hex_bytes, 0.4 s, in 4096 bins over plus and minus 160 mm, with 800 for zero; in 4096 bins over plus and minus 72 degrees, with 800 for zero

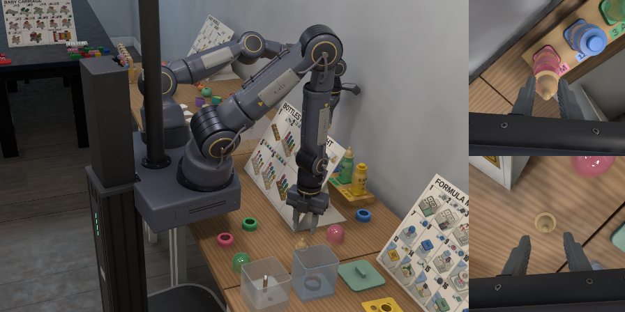R 228 876 1215, 0 100 0, 88 0 -47, 42. L 367 776 1731, 0 100 0, -39 0 -92, 28. Base. Camera 954, 1 47 88, 100 -3 0

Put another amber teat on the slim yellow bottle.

80D7EE7FC8008008009E07EA7F77FC800800800CD6800800800
